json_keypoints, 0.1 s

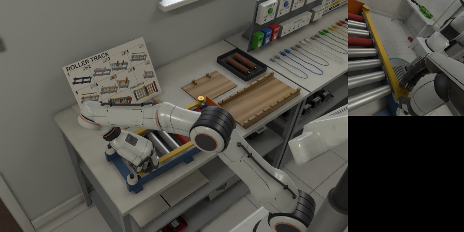R 550 221 116, 0 -2 -100, -77 -63 1, 21, tips 21 46 176, 34 87 177, 9 88 177, -14 61 79, -31 59 72. Base. Camera -126 562 1106, 58 -42 -70, -59 -81 0
{"arm": {"points": [549.8, 222.9, 236.4, 565.7, 233.4, 116.2, 534.3, 207.7, 116.7], "thumb": [21.0, 45.7, 175.9], "index": [33.7, 87.0, 177.3], "middle": [9.1, 88.2, 177.4], "ring": [-14.2, 61.2, 79.5], "little": [-31.0, 59.0, 72.2]}, "base": [0.0, 0.0, 0.000]}

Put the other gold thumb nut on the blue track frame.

{"arm": {"points": [549.0, 220.9, 237.5, 560.1, 226.7, 117.4, 536.6, 213.0, 117.6], "thumb": [21.0, 47.6, 175.4], "middle": [9.1, 87.6, 177.3], "ring": [-14.6, 61.4, 79.3], "little": [-30.3, 59.0, 72.3]}, "base": [-0.1, -0.2, 0.000]}
